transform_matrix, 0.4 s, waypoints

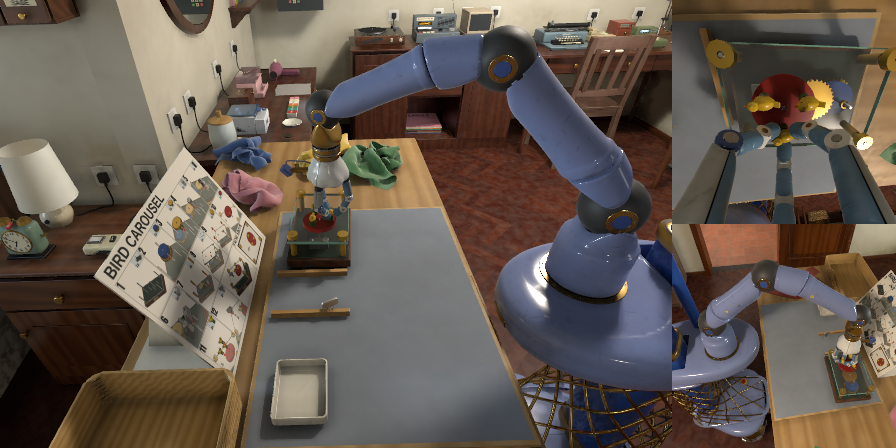R 571 -189 118, -1 -8 -100, -53 -85 7, 13, tips 0 -14 146, 13 8 146, -12 7 147. Base. Camera 557 602 648, 0 -81 -58, -100 2 -3
matrix: 0.849 -0.529 -0.012 0.571 -0.528 -0.845 -0.079 -0.189 0.032 0.073 -0.997 0.118; gripper: 0.013; thumb: 0.000 -0.014 0.146; index: 0.013 0.008 0.146; middle: -0.012 0.007 0.147
base: 0.000 0.000 0.000

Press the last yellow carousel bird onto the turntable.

matrix: 0.849 -0.529 -0.013 0.569 -0.528 -0.845 -0.078 -0.190 0.031 0.073 -0.997 0.116; gripper: 0.017; thumb: 0.000 -0.016 0.147; index: 0.015 0.010 0.146; middle: -0.015 0.008 0.147
